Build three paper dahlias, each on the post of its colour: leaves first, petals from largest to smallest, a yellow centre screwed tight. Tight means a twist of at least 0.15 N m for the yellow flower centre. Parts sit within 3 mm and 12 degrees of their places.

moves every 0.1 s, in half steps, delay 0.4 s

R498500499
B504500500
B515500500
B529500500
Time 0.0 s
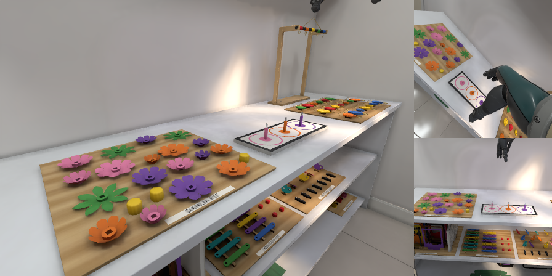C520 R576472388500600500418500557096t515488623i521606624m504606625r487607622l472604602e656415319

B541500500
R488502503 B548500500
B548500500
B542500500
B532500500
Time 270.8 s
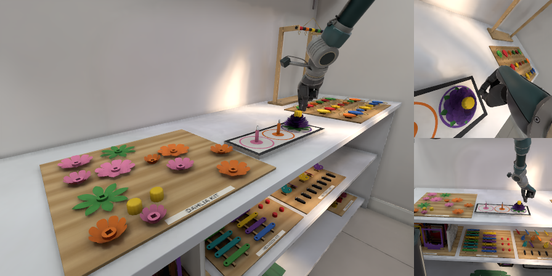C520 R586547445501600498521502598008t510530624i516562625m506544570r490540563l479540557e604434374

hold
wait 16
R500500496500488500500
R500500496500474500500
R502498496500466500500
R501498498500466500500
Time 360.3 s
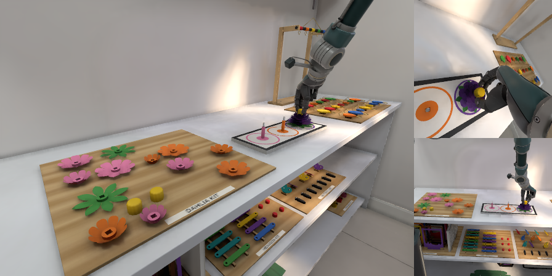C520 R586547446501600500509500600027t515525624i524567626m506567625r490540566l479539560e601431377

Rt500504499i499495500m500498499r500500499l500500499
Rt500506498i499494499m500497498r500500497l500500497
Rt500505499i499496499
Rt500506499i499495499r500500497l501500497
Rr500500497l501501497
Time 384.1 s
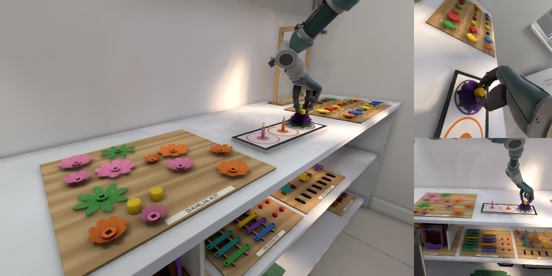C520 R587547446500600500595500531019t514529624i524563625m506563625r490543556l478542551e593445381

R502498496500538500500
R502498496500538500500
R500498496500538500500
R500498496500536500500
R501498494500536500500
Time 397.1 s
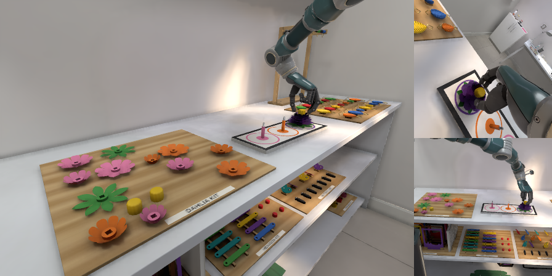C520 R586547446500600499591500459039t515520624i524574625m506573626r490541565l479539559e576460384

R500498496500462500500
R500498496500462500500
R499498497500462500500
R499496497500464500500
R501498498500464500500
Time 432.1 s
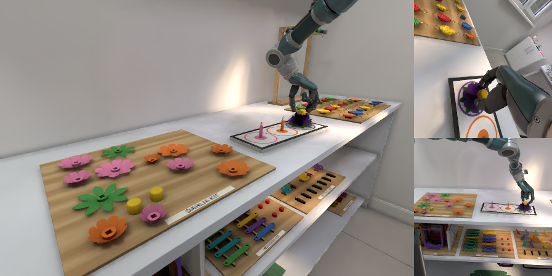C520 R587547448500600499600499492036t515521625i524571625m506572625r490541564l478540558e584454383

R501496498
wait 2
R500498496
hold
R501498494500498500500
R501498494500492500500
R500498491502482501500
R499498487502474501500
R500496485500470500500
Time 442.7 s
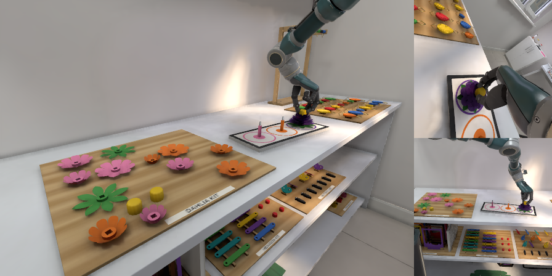C520 R587547446500600500600500491016t515532624i524561624m506565625r490543556l478542551e587453382

hold
R498504495500502500500
R498504495500504500500
R498506495500508500500
R498504495500510500500
R498504495500512500500
R499506493500514500500
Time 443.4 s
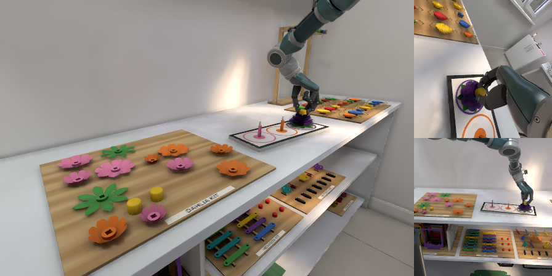C520 R587547446500600500599500490016t515532624i524561624m506565625r490543556l478542551e586453382

R499504493500516500500
R498504495500514500500
R498504495500512500500
R498504495499508502500t501529487i497489497m499482492
R496502494499506502500t494518491i499492498m499489496
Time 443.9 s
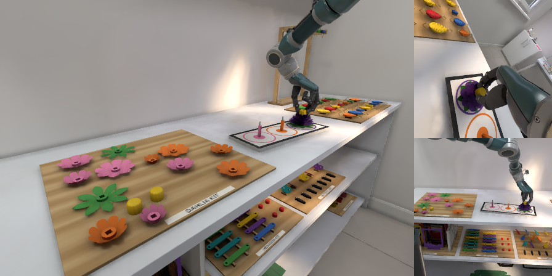C520 R587547445500600500598500480015t520533624i524560624m506564625r490543556l478542551e584455383

Ri499489496m500499501
R500496496500500500500i499487496m500500502
Rt497515492i498486495m500498500
R502498496
Rt497516492i498485494m500497499
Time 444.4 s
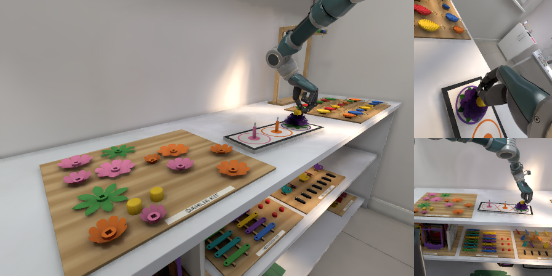C520 R587548445500600500596500473000t523549619i522558624m505548618r490543556l478542551e583457383

Rm500497499
Ri497484494
Rm500497499
Rt500514493
Ri497484494
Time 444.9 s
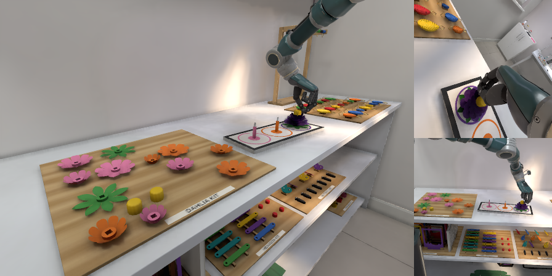C520 R587548445500600500596500473000t519552618i524558625m505547619r490543556l478542551e583457383

Rt497486506i501499500m501510506r500498507l501498506
Rt497490506i501495500r500497510l501497509
hold
Ri500494500
R502496496t498500500i499496499m500501501
R500494496t500513494i497490496m500495498r500501498l500500498
R500490496t502524487i496485493m499489495r500500497
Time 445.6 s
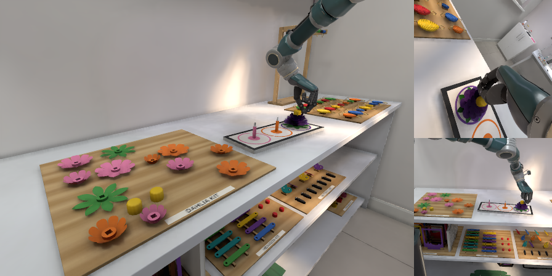C520 R587548445499600500596500473000t517547623i524557626m506551623r490540564l479539558e582457383

R502484496t503527485i496483492m499488493l501500497
R502478496m499489494r500500497l501501497
R500476496t503523487i495485493r500500497
R500476496t502517490m500495498l500500498
R502480496i495490495m500497499r500500497l500500498
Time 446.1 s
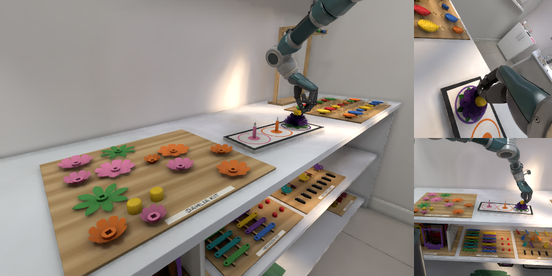C520 R587547445500600500596500473000t516549622i524554626m505549623r490540564l479539558e584456383

R500484496l500500498
R499490497r500501497l500501498
R501494498l500501498
Ri497489495r500501498
Rr500501498l500501499
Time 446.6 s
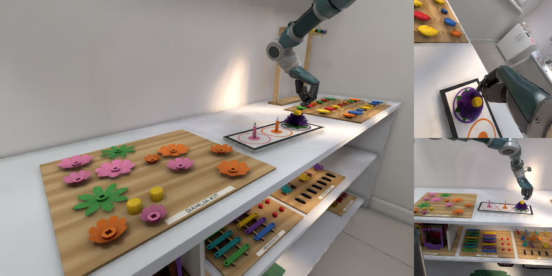C520 R587541445500600500596500473000t515558618i523550624m505542619r490540560l479540554e586452383

R500498496l500501499
Rt503513492i498491496r500501499
Rt501499501i500505502m500496494r500501500
Rt499474508i499527505m500493479r500499502l500500501
Rt497448508i497544503m500497464r500499503l501498502
Rt498440506i494548499m501500464r500498507l501498505
Rt497455501i495529496m501507474r500499505l501498507
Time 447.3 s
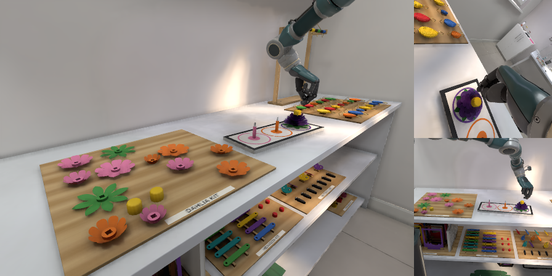C520 R587541445500600500596500473000t515557619i523551624m505542618r490542556l478542551e586452383

Rt502473496i495515496
Rt502485497r500500502
Rr500500502
Rt500503500i499496501r500500503l500500501
R498498495t500511501i499491501
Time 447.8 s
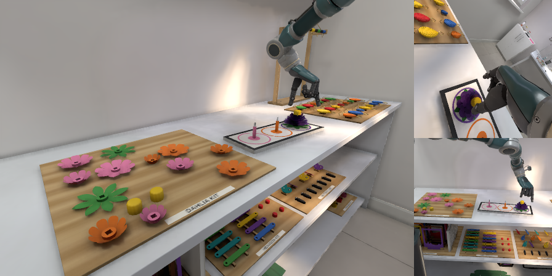C520 R587541445500600500596500473062t514496625i517602625m506543575r490540563l479539558e586452383

R494498493502498501500t500514500i499488500
R488496492502496501500t500513495i500493499
R483496490500494500500t500512488
R473496488500490500500t501512484i500494491
R467496485502488501500t501510487i501489483
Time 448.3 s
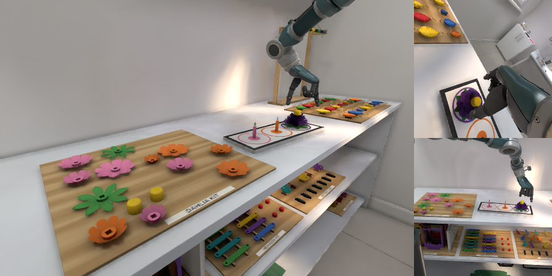C520 R586541445499600500596501473055t515499624i515593627m506544574r490540566l479539560e586452383

R462496483502488501500t501512493i501489484
R455496482502486501500t501510497i501491490
R447494481502484501500t500504499i501491497
R442494478502480501500t500501499i500497499
R436496476501478503500i501496500
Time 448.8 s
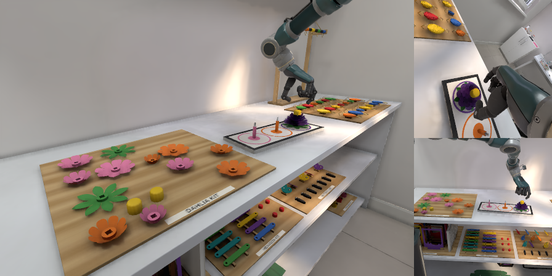C520 R580540443499600501598501481031t516516608i516580614m506544574r490540566l479539560e587450383

R428496474501476503500i500498500
R423496472501474503500t500501500
R418498467502474501500i500498499
R415502464502472501500t501505499i501495498m500500497r500500498l500500498
R413504465503470503500t500501500i500498500m500499500r499500500l500500499
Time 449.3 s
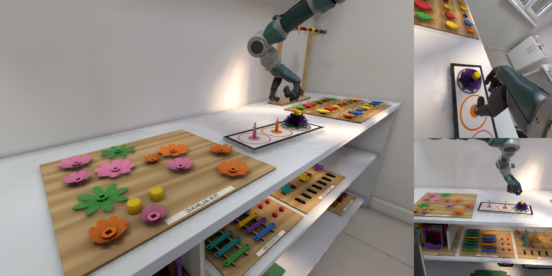C520 R562539437498600502600502501020t517523606i517571608m506544574r490540566l479539560e587450383

R411504464503470503500i500501501m500500501l500500501
R411502464504470502500r500500501l500500501e464520506
R411504464502470501500
R411504464502470501500
R412506462503470503500
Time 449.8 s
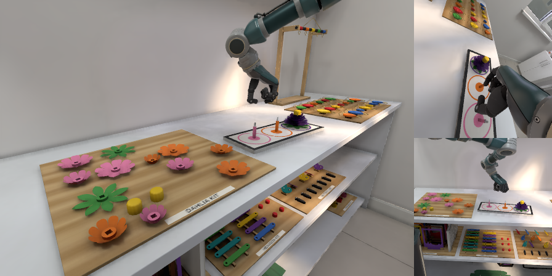C520 R539540429496600503596503527015t517525606i517568607m506543574r490540566l479539559e581455384

R412506462503470503500
R412508462502472501500
R411510464502470501500
R411510464503470503500e449522501
R413510463503470503500
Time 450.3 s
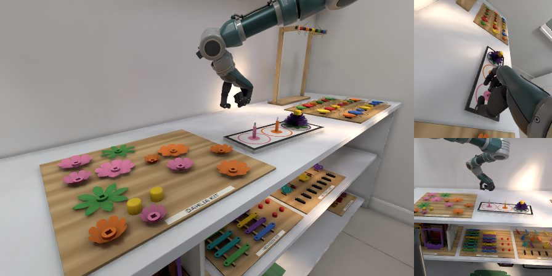C520 R515541421493600503585504553017t517524606i517569608m506544574r490540566l479539560e570462385

R413508463504470502500
R414510461504470502500
R413512463503470503500
R413510465503470503500
R413510465502470501500e440514488
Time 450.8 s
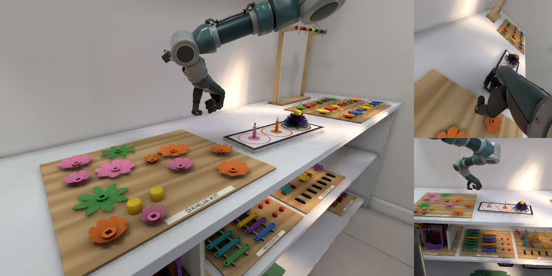C520 R493544413491600503569504572017t517524606i517569608m506544574r490540566l479539560e559468385

R414512466502472501500
R414510466503472503500
R419510466503472503500
R424512470503474503500
R431514473504476502500e450504480
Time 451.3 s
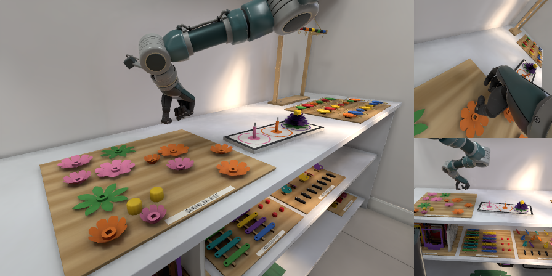C520 R467548403489599502544503590017t517524606i517569608m506544574r490540566l479539560e540474381

R437514474504478502500
R443512476501480503500
R451512478501482503500
R456510480502484501500
R463510481502488501500
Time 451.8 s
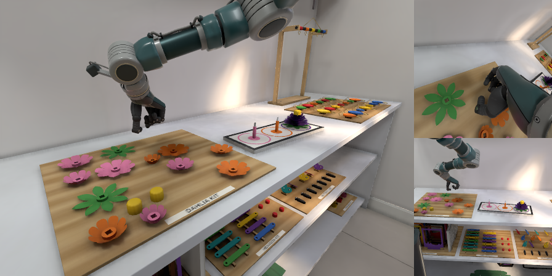C520 R448551397488599502524501597017t517524606i517569608m506544574r490540566l479539560e529477377

R467506485502490501500
R476504489502490501500
R483504490501492503500
R488502492499496502500
R494500495500498500500
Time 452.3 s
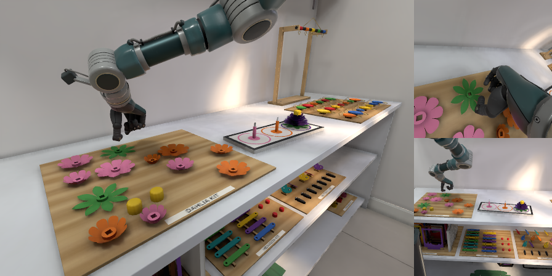C520 R435555392487599501509500600017t517524606i517569608m506544574r490540566l479539560e518478371

R497500497
hold
hold
hold
hold
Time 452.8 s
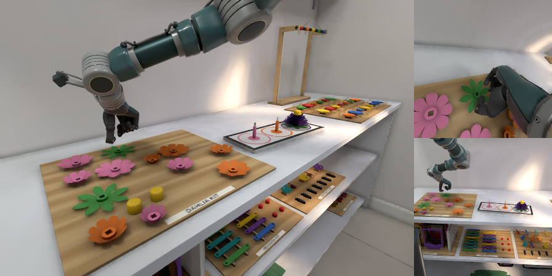C520 R432556391486599501505500600017t517524606i517569608m506544574r490540566l479539560e516479369

hold
R501500498
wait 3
R501502498
R501506498
R501508498
R499508497
R499508497
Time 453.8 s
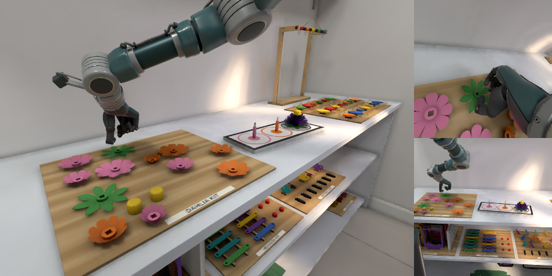C520 R432556391486599501505500600017t517524606i517569608m506544574r490540566l479539560e516479369

R497508497
R499508497
R499508497
R501508498
R499508497
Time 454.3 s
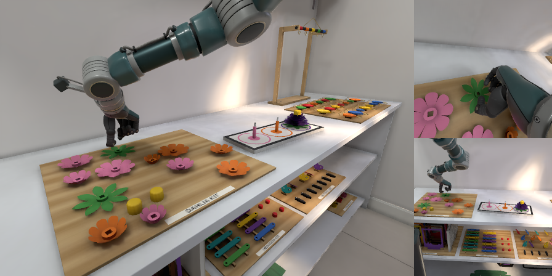C520 R432558391486599500505500600017t517524606i517569608m506544574r490540566l479539560e515480368

R501508498
R501508498e495498498
R502508496
R499508497
R500508496
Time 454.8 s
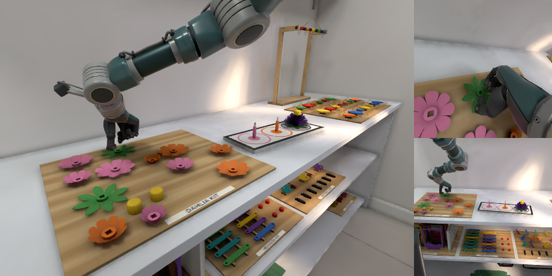C520 R431561391486599500505500600017t517524606i517569608m506544574r490540566l479539560e514481366

R501508498
R501506498
R501504498
R501502498
R503502499
